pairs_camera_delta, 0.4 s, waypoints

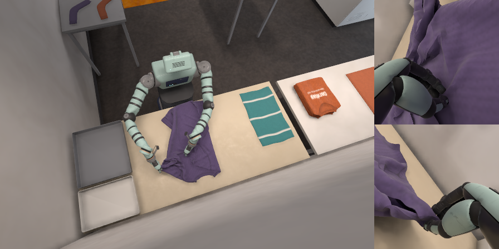R -200 325 1311, 9 50 86, 53 71 -46, 3, tips 13 32 105, 18 47 106, 3 49 105. L -2 219 1430, -3 34 94, 47 -83 32, 4, tips 13 -32 102, 18 -48 104, 3 -50 104. Base. Camera 1430, 3 -34 -94

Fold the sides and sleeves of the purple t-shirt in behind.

R: position x=-5 y=+2 z=+1 grip=-2 thumb thumb_x=+0 thumb_y=+1 thumb_z=+0 index index_x=+0 index_y=-1 index_z=-1 middle middle_x=+0 middle_y=-1 middle_z=+0 | L: position x=+0 y=+1 z=+2 rotation rx=+0.2 ry=+0.0 rz=+0.0 grip=+8 thumb thumb_x=+0 thumb_y=+6 thumb_z=+2 index index_x=+0 index_y=-3 index_z=+1 middle middle_x=+0 middle_y=+0 middle_z=+0 | base forward=+0 left=+0 turn_left=+0.0
